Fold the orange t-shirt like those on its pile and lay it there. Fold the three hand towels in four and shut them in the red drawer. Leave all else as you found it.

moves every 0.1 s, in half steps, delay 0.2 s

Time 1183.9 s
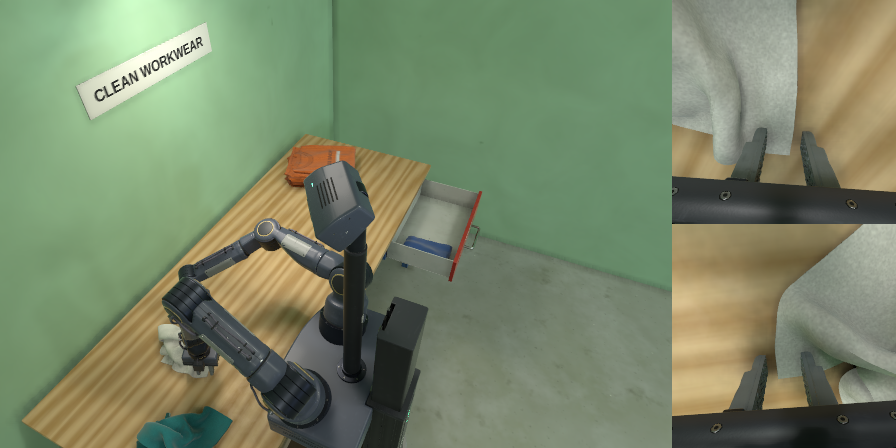C543 R369845492497600493455493411032e440762524 L387845440493600500600507501033e408714416

R501506496500500500492 L498506500500500502491
R499506494498500500500 L496506501
R499506494498500500487 L494506501500500502487
R500506494 L496506499
R501506496500500500496 L496506499500500502495
R500506494498500500500
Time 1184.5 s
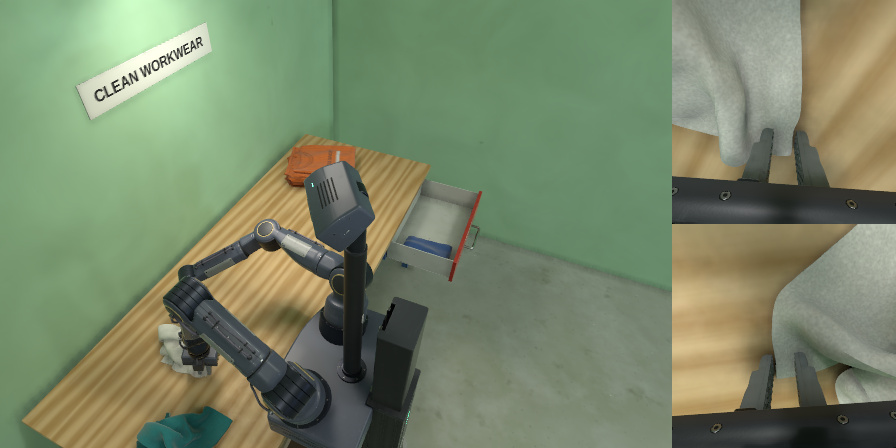C543 R369845492496600492455492411020e440763523 L386845440492600500600508501021e408714417

R501506496498500500495 L498508499500500500496
R500506494 L496508499500500500500
R501506496500500500497 L498506499500500502497
R500506494 L495508497
R501506496500500500497 L497508497500502500497
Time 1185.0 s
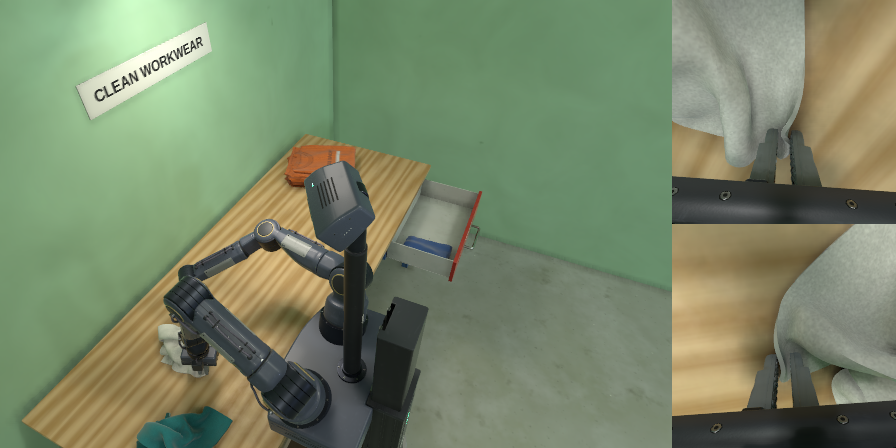C543 R368845490495599491455490411008e440763523 L384845440491600500600509502009e409714417

hold
R503508497500500500500 L500508500500500500500
hold
hold
L500508500500500500490
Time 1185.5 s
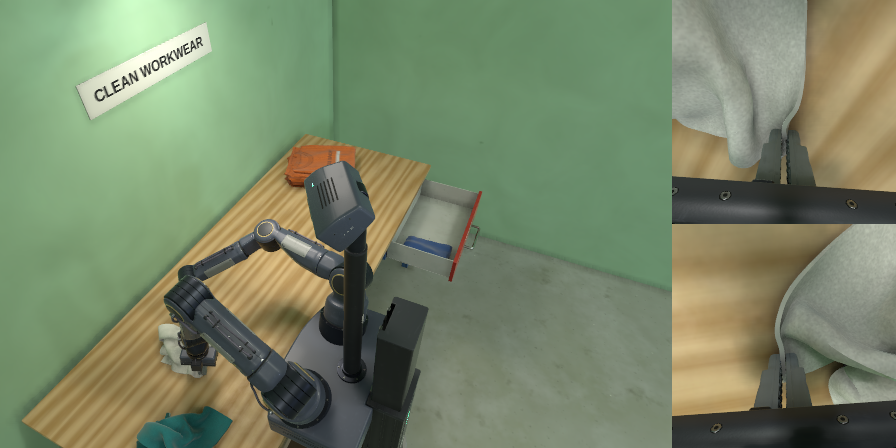C543 R368845490495599491455489411004e440763523 L384845440490599500599510501005e409714417

hold
hold
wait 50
R504488501500504500500 L500490500
R505468503500510500500 L500470502500498500500
R505444505500514500500 L499446502500498502500
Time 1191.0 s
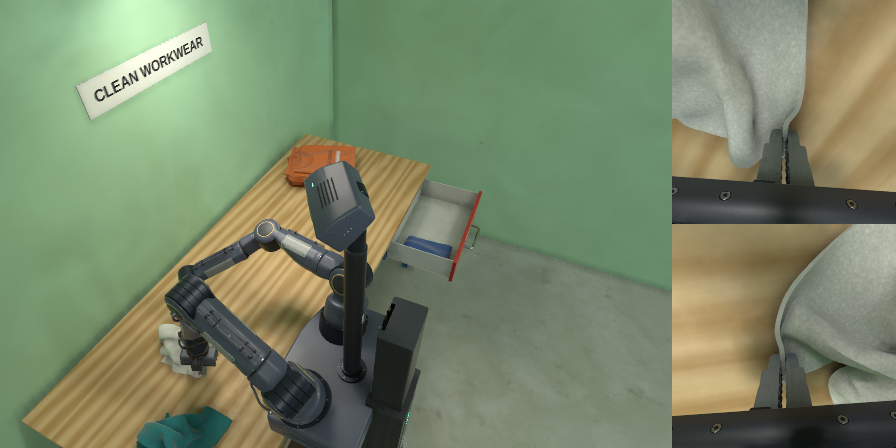C543 R368845490495599491455489411004e440763523 L384845440489599500599511501004e409714418

R507426504498518500500e514460515 L501428504500496502500
R508416508498522500500e517458516 L501418504500496502500
R509416510498522500500e519458516 L497414505500496502500
R511414512498522500500 L495414505499496504500
R512414514498524500500 L498416507
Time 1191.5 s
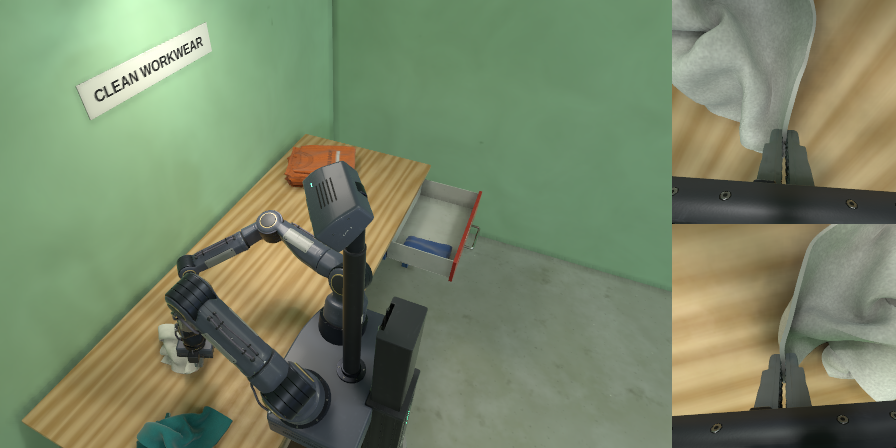C543 R369832492493599491444488418003e443754527 L383832441488599500599512503003e415705411

R514418513500526500500 L498422507499502502500
R514418513500530502500 L496420507500506502500
R516422513499530502500 L493424506500506502500
R519424516499530502500e528462511 L491424506500506502500
R521428519498530500500 L492426508500508502500
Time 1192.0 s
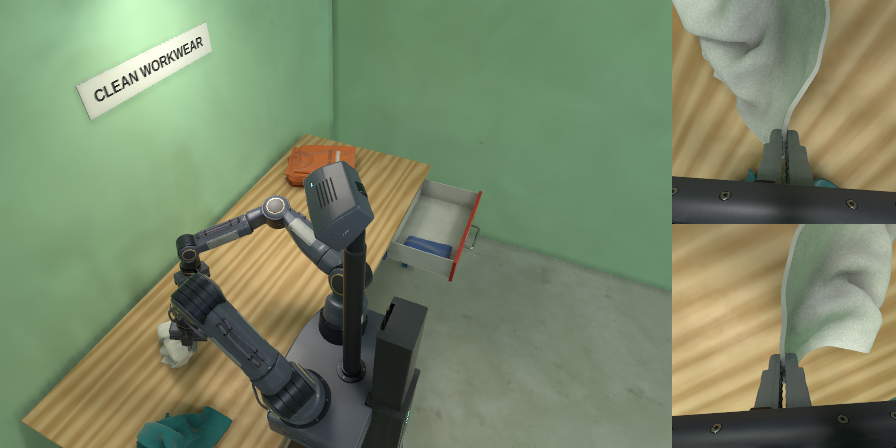C543 R372810495490599492427487433003e449740530 L382810442486599500599514503003e423694401

R521428519498530500500 L492424510501508504500
R523426519499530502500 L492426510499508504500
R527426518499532502500 L492428510499508502500
R527426518499532502500 L492426510500510502500
R527428516499530502500 L492426510501510504500
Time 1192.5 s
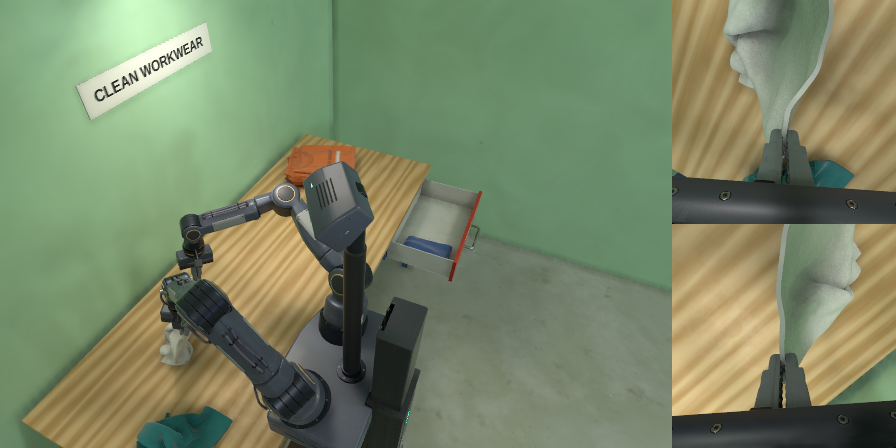C543 R377791500486599493412485454003e458729532 L380791445483599501599517496003e430689393

R526428514499530502500e531464500 L494428510499508504500
R528424513500532502500e530464496 L495426512499508504500
R528426513500530500500 L495428514500512502500
R530424513500530502500 L493426514500514502500
R530422513499530504500 L493422514501516504500
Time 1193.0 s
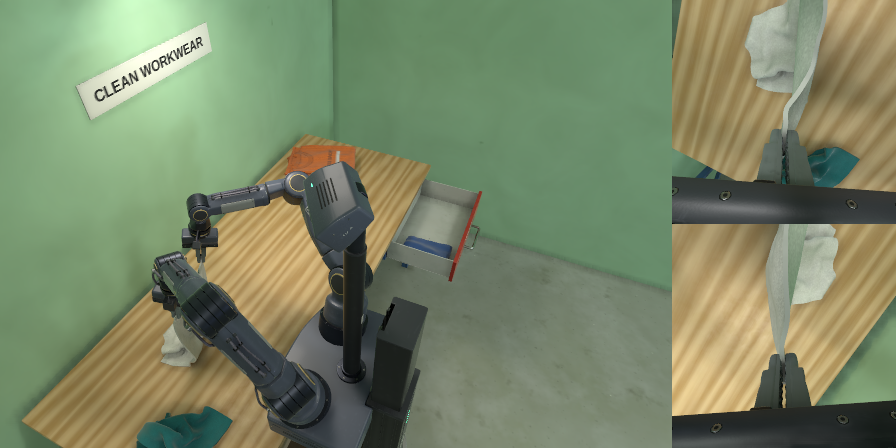C543 R383772504483598497403482481003e467718533 L377772448481598502598519489003e434686389

R534426510501530504500 L498426515501516504500
R534424510501532504500 L497424513501516504500
R532424510500530502500 L495424512501516504500
R530420511499530502500e523472484 L495420514501516504500
R525420510499530502500e518476483 L496422516501514504500
